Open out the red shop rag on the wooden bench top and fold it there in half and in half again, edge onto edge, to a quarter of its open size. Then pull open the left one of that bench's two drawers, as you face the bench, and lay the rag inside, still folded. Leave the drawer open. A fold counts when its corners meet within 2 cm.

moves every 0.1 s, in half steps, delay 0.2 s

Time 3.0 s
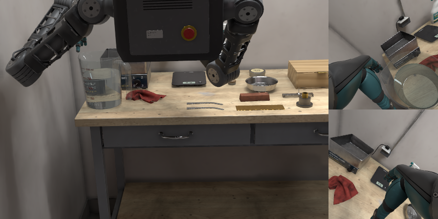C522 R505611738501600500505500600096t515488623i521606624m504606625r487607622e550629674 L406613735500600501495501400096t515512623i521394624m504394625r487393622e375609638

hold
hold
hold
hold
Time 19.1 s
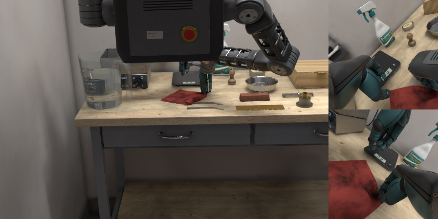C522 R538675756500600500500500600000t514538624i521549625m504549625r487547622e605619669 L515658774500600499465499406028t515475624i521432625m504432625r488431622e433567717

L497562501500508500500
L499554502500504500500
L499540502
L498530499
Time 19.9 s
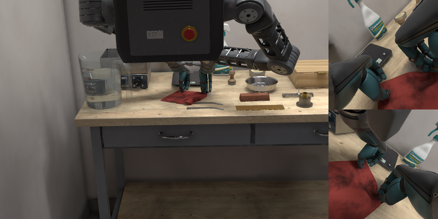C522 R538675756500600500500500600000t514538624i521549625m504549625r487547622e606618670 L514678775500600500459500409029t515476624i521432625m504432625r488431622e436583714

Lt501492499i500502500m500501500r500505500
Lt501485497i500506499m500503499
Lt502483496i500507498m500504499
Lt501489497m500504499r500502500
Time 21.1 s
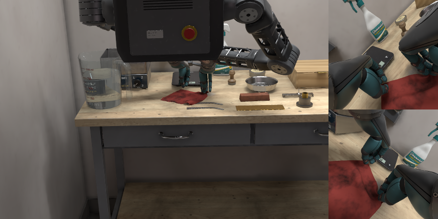C522 R538675756500600500500500600000t514538624i521549625m504549625r487547622e605618670 L514672775500600500458500409009t516463622i521440624m504438624r488440622e435579715

Lt500498501i500504500m500504500r500505500
Lt500497500i500504500m500505500r500505500
Lt500496500i500504500m500505500
Lt500496500i500504500m500505500
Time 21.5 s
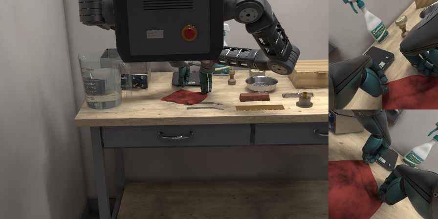C522 R538675756500600500500500600000t514538624i521549625m504549625r487547622e605618670 L514672775500600500458500409007t515464624i521442625m504441625r488446622e435579715

Lt500496500i500504500m500505500
Lt500509500i500493500m500491500r500492499
Lt500515500i500486500m500485500r500485500
Li500486500
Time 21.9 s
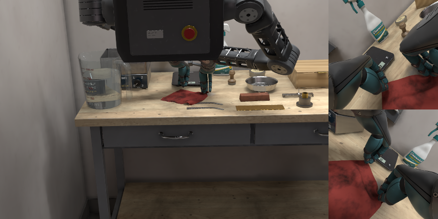C522 R538675756500600500500500600000t514538624i521549625m504549625r487547622e605618670 L514672775500600500458500409000t515460624i521446625m504447625r488449622e435579715

Lr500489501
hold
Lr500497500
L500502500
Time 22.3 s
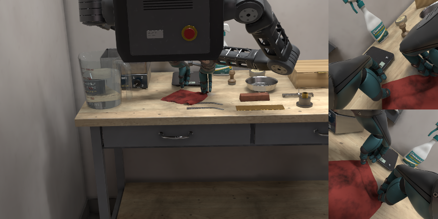C522 R538675756500600500500500600000t514538624i521549625m504549625r487547622e605618670 L514672775500600500458500409027t515474624i521432625m504432625r488433622e435579715

L503512502500496500500
L505522503500494500500
L505522503500496500500
L503520502
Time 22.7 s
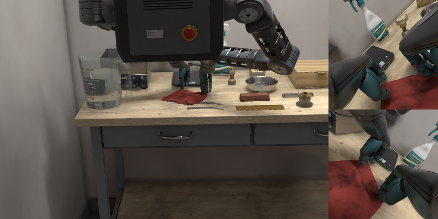C522 R538675756500600500500500600000t514538624i521549625m504549625r487547622e605618670 L514674775500600500460500408028t515475624i521432625m504432625r488431622e435580715

L501516503
L502514501
L500508500
hold
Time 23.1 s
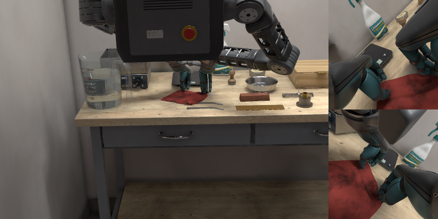C522 R538675756500600500500500600000t514538624i521549625m504549625r487547622e605618670 L515678776500600500461500408028t515475624i521432625m504432625r488431622e438583714

Lt500498500
hold
Lt500494500i500504500m500505500r500505500
hold
Lm500505500r500505500
Lt500495500i500505500m500505500r500506500
Lt500495500i500504500m500505500r500505500
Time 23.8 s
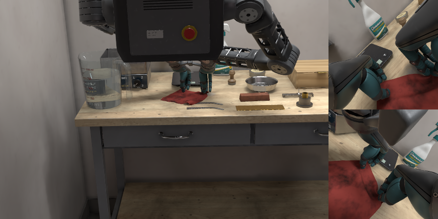C522 R538675756500600500500500600000t514538624i521549625m504549625r487547622e605618670 L515677776500600500461500408022t515473624i521435625m504435625r488435622e438583714

Lt500495500i500504500m500505500r500506500
Lt500494500i500505500m500505500r500506500
Lt500493499i500505500m500505500r500506500
Lt500493499i500505500m500505500r500506500
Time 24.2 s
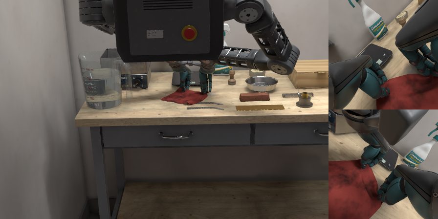C522 R538675756500600500500500600000t514538624i521549625m504549625r487547622e605618670 L515677776500600500461500408014t515470625i521440625m504441625r488441622e438583714

Lt501492499i500505500m500505500r500506500
Li500505500m500505500r500506500
Lt501495500i500505500m500505500r500505499
Lt500495500i500506499m500505500
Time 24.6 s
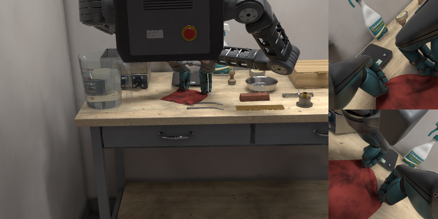C522 R538675756500600500500500600000t514538624i521549625m504549625r487547622e605618670 L515677776500600500461500408003t514465624i521445626m504447626r487448622e438583714

Lt500494500i500506499
Lt500496499i500504499m500502499
Lt501491497i499507498m500504498
Lt501486495i499509496m500505497
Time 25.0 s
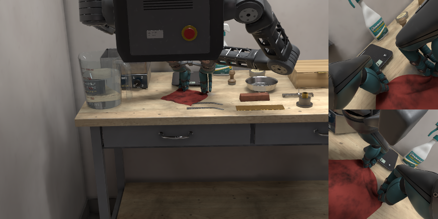C522 R539675757500600500500500600000t514538624i521549625m504549625r487547622e605618670 L515677776500600500461500408000t515462626i521448626m504451626r487453621e438583714

Lt501484495i499510496m501506497
hold
hold
L499506497
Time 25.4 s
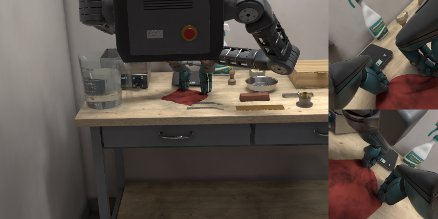C522 R538675757500600500500500600000t514538624i521549625m504549625r487547622e605618670 L515677776500600500461500408000t515461625i522448626m504451626r487453621e438583714

L499496497
L499482497
L498472499m500506497
L500470500
L499482502
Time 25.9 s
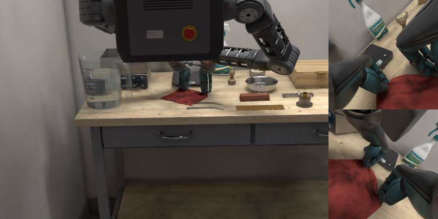C522 R538675756500600500500500600000t514538624i521549625m504549625r487547622e605618670 L515676776500600500461500408000t515461625i522448626m505451626r487453621e437582714

Le501490503
hold
hold
hold
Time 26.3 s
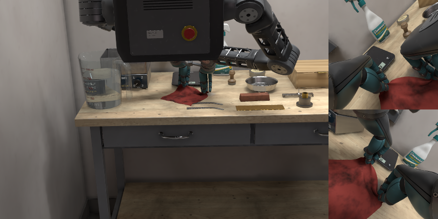C522 R538675756500600500500500600000t514538624i521549625m504549625r487547622e605618670 L515672776500600500461500408000t515461625i522448626m504451626r487453621e436580715

R500470504500490500500 L491470483500490500500
R499438509500478500500 L482442467500482500500
R500424512500474500500 L477430464500478500500
R501426510500474500500 L477434464500478500500e461460500
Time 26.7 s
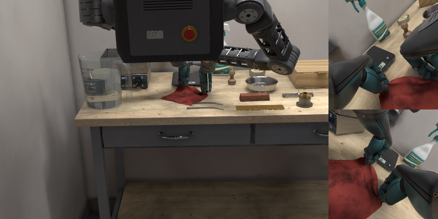C522 R538673756500600500497500600000t514538624i521549625m504549625r487547622e606617670 L514670774500600500464500407000t515461625i522448626m504451626r487453621e434578715

R500426512500474500500 L478434462500480500500e469456501
R500428516500476500500 L480434470499480502500
R500432528500482500500 L485436494499484502500
R501436542500490500500 L491438520499490502500
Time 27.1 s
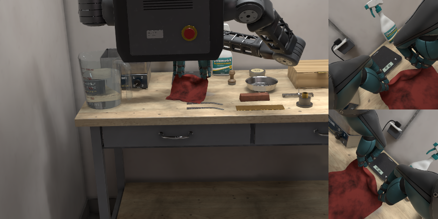C522 R538656759500600500477500597000t514538624i521549625m504549625r487547622e611610674 L510655766501600500479501402000t515461625i522448626m504451626r487453621e425569716

R502438557499496502500 L496440546
R501442566 L501444563e510470503
R500452567500500500500e474472545 L504450565e519476504
R501462563 L502462561e519488504
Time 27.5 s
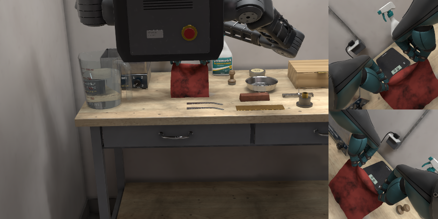C522 R539642767500600500469500595000t514538624i521549625m504549625r487547622e610604680 L507642769500600500487500401000t515461625i522448626m504451626r487453621e423563716

R502484545 L502486545e517498503
R501510522 L501510522
R500524488 L499524490
R498528464 L499528465
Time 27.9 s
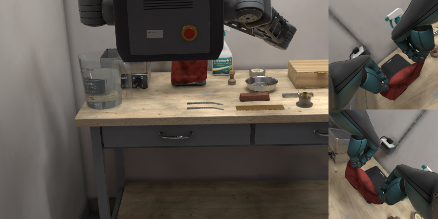C522 R539634780500600500469500595000t514538624i521549625m504549625r487547622e605599689 L508633782500600500487500401000t515461625i522448626m504451626r487453621e427560717

R500530449 L498528448
R500530444 L498528443
R498532443 L498532443e488506497
R498538443 L498538443e492512498
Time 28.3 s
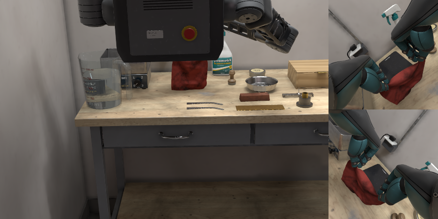C522 R539640774500600500469500595000t514538624i521549625m504549625r487547622e607602685 L508639776500600500487500401000t515461625i522448626m504451626r487453621e425562716

R498542443 L497542445e490518497
R499546446 L497546445e490522497
R500550449 L498550448e495524497
R499552451 L499550453e499526497
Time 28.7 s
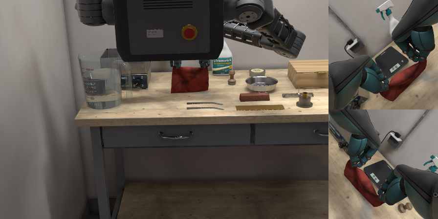C522 R538648762500600500469500595000t514538624i521549625m504549625r487547622e612606677 L507647764500600500487500401000t515461625i522448626m504451626r487453621e423565716

R499554453 L499554453e502530497
R498556455 L499554453e506532497
R498552455 L498552455e505532496
R499550458 L500548456e503532495
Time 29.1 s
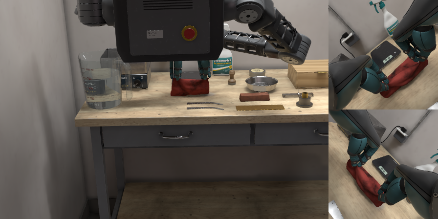C522 R538659752500600500469500595000t514538624i521549625m504549625r487547622e616610669 L507658753500600500487500401000t515461625i522448626m504451626r487453621e423571715

R500542461 L500542461e503528495
R499536462 L499536465e503524495
R499532465 L498532467e503524495
R499528469 L499528469501500498500e502518497
